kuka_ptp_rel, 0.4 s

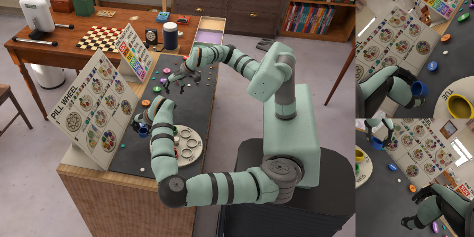R joints 76 69 -30 123 104 -115 94, 538 -195 95, 0 0 -100, 99 14 0, 45, tips 13 11 105, 17 68 105, 3 68 105. L joints 104 50 -65 101 92 -93 88, 607 46 77, 0 0 -100, -96 26 0, 30, tips 13 -18 104, 18 -61 105, 3 -61 105. Torso joints 114. Camera 325 713 881, 15 -68 -72, -98 -22 1

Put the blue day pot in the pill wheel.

R: PTP_REL {A1 0.01, A2 -0.03, A3 -0.02, A4 -0.05, A5 -0.02, A6 -0.01, A7 -0.02}
R: GRIP(45.3)
L: PTP_REL {A1 7.42, A2 -1.52, A3 -4.28, A4 13.81, A5 5.56, A6 -8.17, A7 21.93}
L: GRIP(16.8)
L: SET_thumb({thumb_x -0.8, thumb_y 10.2, thumb_z 3.1})
L: SET_index({index_x -0.2, index_y -6.3, index_z 1.7})
L: SET_middle({middle_x 0.4, middle_y -2.7, middle_z 0.4})
